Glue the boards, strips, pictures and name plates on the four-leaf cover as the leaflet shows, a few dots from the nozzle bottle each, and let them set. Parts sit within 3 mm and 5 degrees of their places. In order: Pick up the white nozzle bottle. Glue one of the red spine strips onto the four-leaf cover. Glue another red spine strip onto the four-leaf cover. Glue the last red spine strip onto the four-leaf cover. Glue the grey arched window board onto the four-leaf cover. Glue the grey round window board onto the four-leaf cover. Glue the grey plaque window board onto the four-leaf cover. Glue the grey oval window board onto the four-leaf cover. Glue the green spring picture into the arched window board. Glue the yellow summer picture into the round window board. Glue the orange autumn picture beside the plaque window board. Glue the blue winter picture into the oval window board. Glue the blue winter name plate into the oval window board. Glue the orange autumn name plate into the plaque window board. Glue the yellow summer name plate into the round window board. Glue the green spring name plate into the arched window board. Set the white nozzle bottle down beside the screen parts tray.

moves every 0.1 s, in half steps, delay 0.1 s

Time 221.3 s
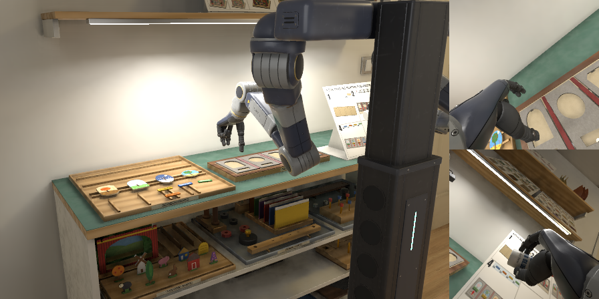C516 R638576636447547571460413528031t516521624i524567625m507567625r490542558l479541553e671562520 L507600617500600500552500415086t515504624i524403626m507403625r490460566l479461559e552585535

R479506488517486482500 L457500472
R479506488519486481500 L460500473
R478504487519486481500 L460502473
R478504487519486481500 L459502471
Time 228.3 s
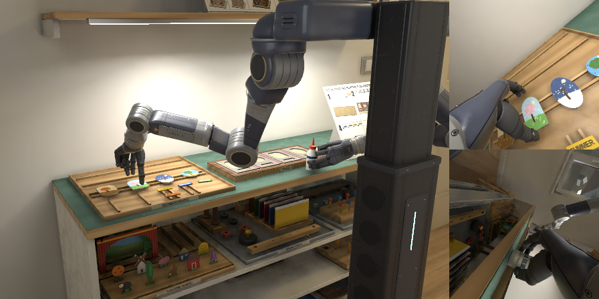C516 R581614609428538558438501422031t515521624i523567626m507568625r490542558l479541553e672573539 L431611570500600500552500415086t515504624i524403626m507403625r490460566l479461559e515581544

hold
hold
hold
hold
R502500499
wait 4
R500500497
R500502497
hold
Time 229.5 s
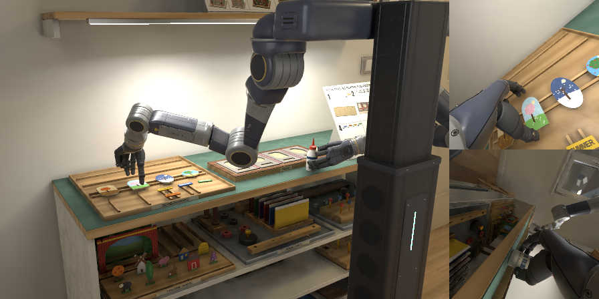C516 R581614609428538558438501422031t515521624i523567626m507568625r490542558l479541553e672573539 L431611570500600500552500415086t515504624i524403626m507403625r490460566l479461559e515581544

hold
R502500499
R502502499
R502498499
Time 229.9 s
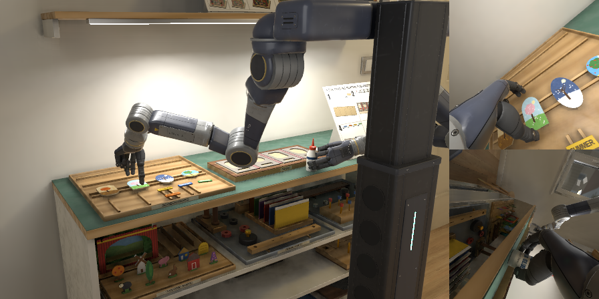C516 R581615609428538558438501422031t515521624i523567625m507568625r490542558l479541553e672573539 L431611570500600500552500415086t515504624i524403626m507403625r490460566l479461559e515581544

hold
hold
hold
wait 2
Rt499507499i501498500m500496500
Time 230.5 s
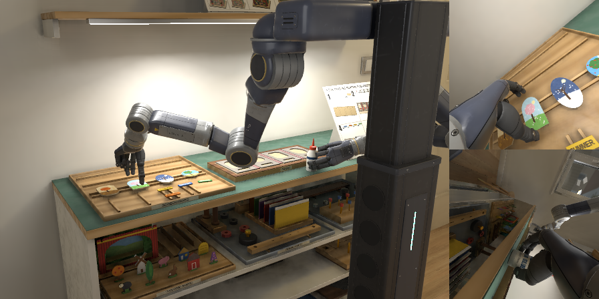C516 R581615609428538558438501422031t515521625i523567626m507568625r490542558l479541553e672573539 L431611570500600500552500415086t515504624i524403626m507403625r490460566l479461559e515581544

Rt499503500i500499500m500498500
Rt500499500i499500500m500500499
Rt500498500i499502500m500501499
Rt500497500i500503500m500503500
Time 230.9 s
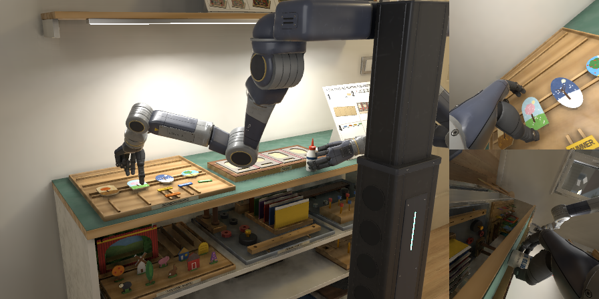C516 R581614609428538558438501422033t515520625i523567626m507568625r490542558l479541553e672573539 L431611570500600500552500415086t515504624i524403626m507403625r490460566l479461559e515581544

Rt500497500i500504500m500504500
Rt500492500i500511500m500510500r500500502l500499502
Ri500512500m500511500r500500503l500499504
Rt500495500r500500504
